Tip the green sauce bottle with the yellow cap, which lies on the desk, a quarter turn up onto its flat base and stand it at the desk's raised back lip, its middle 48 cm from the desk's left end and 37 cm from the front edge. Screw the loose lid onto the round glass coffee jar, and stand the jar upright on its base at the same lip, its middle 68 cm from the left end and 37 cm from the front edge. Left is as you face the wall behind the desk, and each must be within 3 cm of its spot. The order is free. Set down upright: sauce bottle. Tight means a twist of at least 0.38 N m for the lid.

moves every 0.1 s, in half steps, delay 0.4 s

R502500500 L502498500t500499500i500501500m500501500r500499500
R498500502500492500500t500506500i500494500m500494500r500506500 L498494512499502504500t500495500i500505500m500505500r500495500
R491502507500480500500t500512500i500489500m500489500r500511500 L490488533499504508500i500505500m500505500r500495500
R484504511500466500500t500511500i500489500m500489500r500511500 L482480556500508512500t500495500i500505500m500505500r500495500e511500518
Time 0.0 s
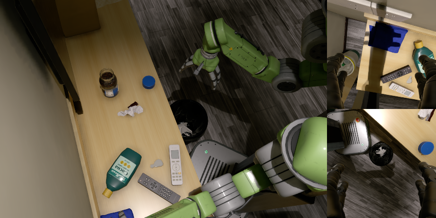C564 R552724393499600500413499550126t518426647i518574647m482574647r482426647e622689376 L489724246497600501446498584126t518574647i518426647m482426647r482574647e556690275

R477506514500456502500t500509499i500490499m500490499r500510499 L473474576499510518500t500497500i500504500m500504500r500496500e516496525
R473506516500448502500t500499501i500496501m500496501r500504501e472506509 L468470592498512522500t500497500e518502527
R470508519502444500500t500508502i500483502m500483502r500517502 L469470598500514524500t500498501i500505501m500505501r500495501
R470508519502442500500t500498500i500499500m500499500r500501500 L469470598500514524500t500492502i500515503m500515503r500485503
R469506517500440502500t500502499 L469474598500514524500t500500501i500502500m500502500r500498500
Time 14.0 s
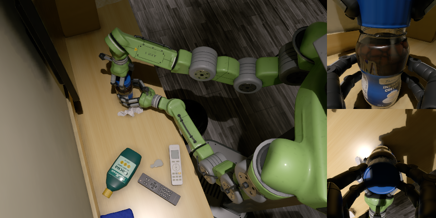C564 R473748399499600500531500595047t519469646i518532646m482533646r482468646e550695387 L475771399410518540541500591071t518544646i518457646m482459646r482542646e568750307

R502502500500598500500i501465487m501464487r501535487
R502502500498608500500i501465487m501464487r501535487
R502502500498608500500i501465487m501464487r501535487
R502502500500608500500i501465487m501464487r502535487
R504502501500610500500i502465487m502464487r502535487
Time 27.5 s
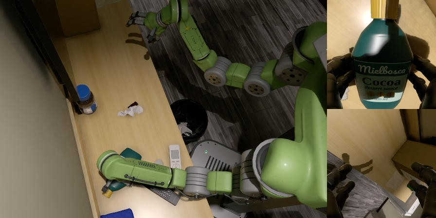C564 R491725448447579531422440518104t518440646i518560647m482561647r482440647e574728402 L476781305504600508413500549098t518558647i518445647m482443647r482557647e548735291

Lt500484500i500527499m500524500r500476500
Lt500473499i500540495m500539496r500460496
L502486500t500472498i500542494m500541494r500458494
L502466500m500541494
L500438500
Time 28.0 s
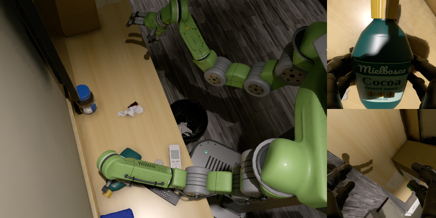C564 R491725448447579531422440518104t518440646i518560647m482561647r482440647e574728402 L476781305504600508413500549094t518556647i518446647m482446647r482555647e548735291

Re498502500 L499412504497502504500e491444505
L496406511492506513500
Re498502502 L488422524481514527500e513466518
L482448535473522538500e526496525
Re498500498 L479470541470524544500
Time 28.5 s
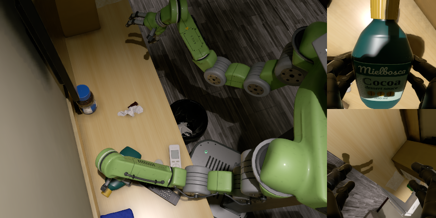C564 R491725448447579531422440518104t518440646i518560647m482561647r482440647e574728402 L475774305504600507413500549091t518554647i518448647m482447647r482553647e547732291

L477484541470524546500
L477488539469524547500
L477490539469524547500
L477488539469526547500
L477490539469526547500
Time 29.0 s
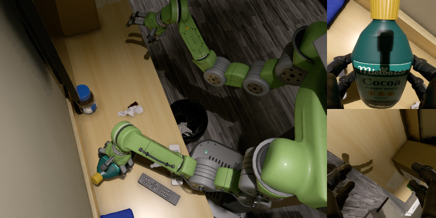C564 R491725448447579531422440518104t518440646i518560647m482561647r482440647e573729402 L469757313472595487425487565091t518554647i518447647m482447647r482553647e553727296

L477490537469524547500
L475492536469524547500
L475492536469526547500
L476492534469526547500
L474492534469526547500
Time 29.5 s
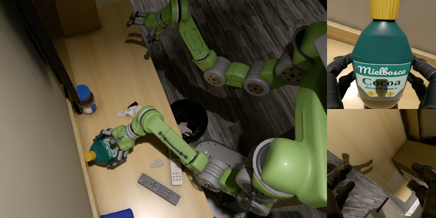C564 R491725448447579531422440518104t518440646i518560647m482561647r482440647e574729402 L461755323430566473450482585091t518554647i518447647m482447647r482553647e563737298

L476502530472524542500
L482518523478518533500
L490530512486512520500
L497532506494506509500
L502524500
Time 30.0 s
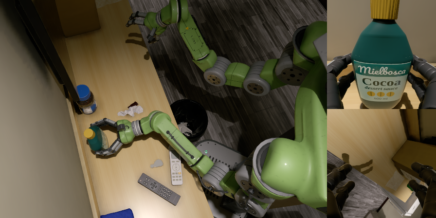C564 R491725448447579531422440518104t518440646i518560647m482561647r482440647e574729402 L453752333405522479477494597091t518554647i518447647m482447647r482553647e570744295

hold
hold
hold
hold
L500502498500500498500
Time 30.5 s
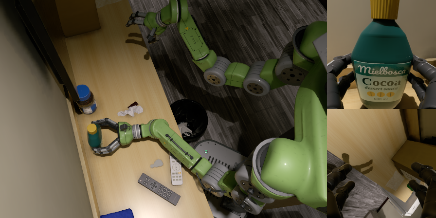C564 R491725448447579531422440518104t518440646i518560647m482561647r482440647e574729402 L450759337401508485485500599091t518554647i518447647m482447647r482553647e570748295

L500510498501500496500
L500510498501500496500
L502510498
L502508498500500498500
L502508500
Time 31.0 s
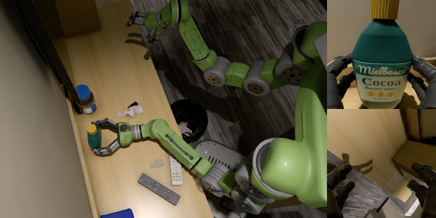C564 R491725448447579531422440518104t518440646i518560647m482561647r482440647e574729402 L450760336402509485485500599091t518554647i518447647m482447647r482553647e570748295

hold
hold
L502506498
hold
Lt500480500i500532498m500531498r500469498
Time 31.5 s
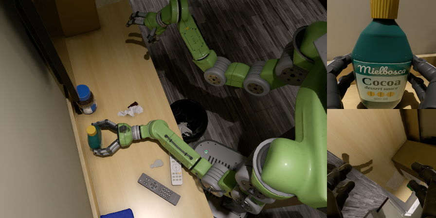C564 R491725448447579531422440518104t518440646i518560647m482561647r482440647e574729402 L450762336402511485484500599091t519554647i518447647m482447647r482553647e570748295

Lt500493501i500511501m500511501r500489501
L502504498t500501500i500499500m500499500r500501500
L502502498t500501500i500499500m500499500r500501500
Lt500502500i500499500m500499500r500502500
L504500499t500502500i500499500m500499500r500502500
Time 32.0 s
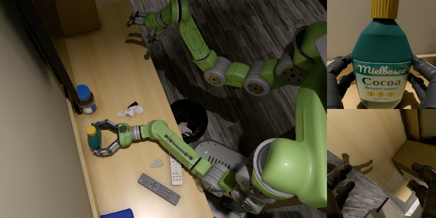C564 R491725448447579531422440518104t518440646i518560647m482561647r482440647e574729402 L450762336402511485485499599091t519554647i518447647m482447647r482553647e570748295

L506500499t500506500i500495500m500495500r500505500
L506498501t500510500i500488500m500489500r500511500
L510496500t500512500i500485500m500486500r500514500
L524494502i500490500r500510500
L544492506
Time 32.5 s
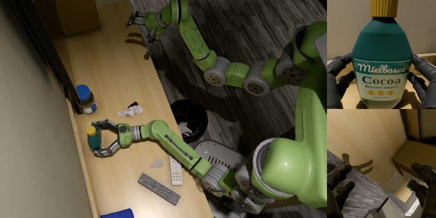C564 R491725448447579531422440518104t518440646i518560647m482561647r482440647e574729402 L450763336402511485485500599098t519558647i518444647m482444647r482557647e570748295

L568486508500500498500
L583480510501500494500
L583468510503500484500
L578458509502498474500
L571454510503498468500
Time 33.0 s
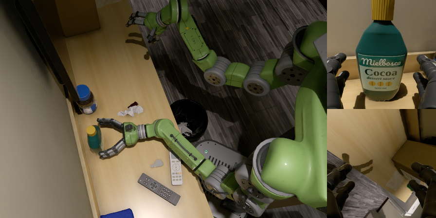C564 R491725448447579531422440518104t518440646i518560647m482561647r482440647e574729402 L456762337402511485485500599125t519571647i518429647m482430647r482571647e573748293

L563454511506500465500
L557456510506500466500
L550462507503500472500
L536472504502498478500
L524480502503498484500
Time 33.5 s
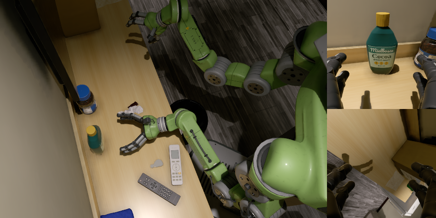C564 R491725448447579531422440518104t518440646i518560647m482561647r482440647e574729402 L479752341406532485485500599125t519571647i518429647m482429647r482571647e580745286

L512488500
hold
L502500498
hold
hold
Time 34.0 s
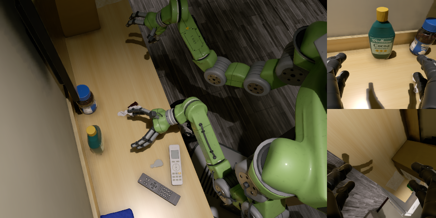C564 R491725448447579531422440518104t518440646i518560647m482561647r482440647e574729402 L489745342415551487485500599125t519571647i518429647m482429647r482571647e579740288

hold
hold
hold
hold
hold
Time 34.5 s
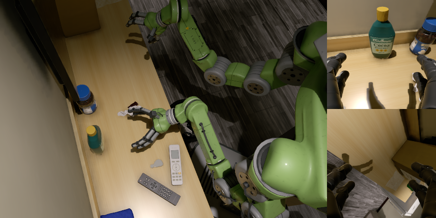C564 R491725448447579531422440518104t518440646i518560647m482561647r482440647e574729402 L490745342415551487484500599125t519571647i518429647m482429647r482571647e579740288

hold
hold
hold
hold
hold
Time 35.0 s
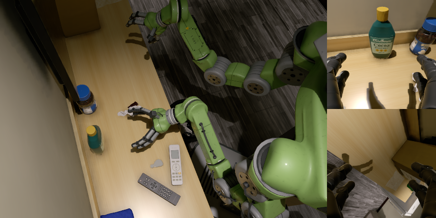C564 R491725448447579531422440518104t518440646i518560647m482561647r482440647e574729402 L490745342415551487484500599125t519571647i518429647m482429647r482571647e579740288

hold
hold
hold
hold
hold
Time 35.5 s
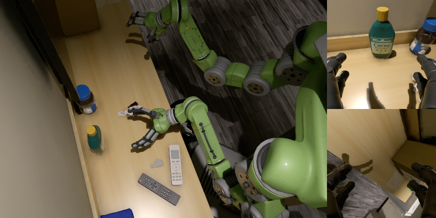C564 R491725448447579531422440518104t518440646i518560647m482561647r482440647e574729402 L490745342415551487484500599125t519571647i518429647m482429647r482571647e579740288

done
